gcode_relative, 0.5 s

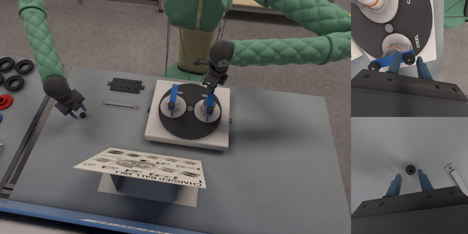R 824 -372 47, 0 0 -100, -93 37 0, 44. L 606 209 181, 0 0 -100, -93 36 0, 39. Base. Camera 1129 196 903, -43 -12 -89, -28 96 0

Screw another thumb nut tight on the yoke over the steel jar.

T1 G91 G1 X-0.1 Y0.3 Z0.2
T2 G91 G1 X-0.2 Y-0.1 Z0.3 A0.1 B0.0 C58.7 S38.7
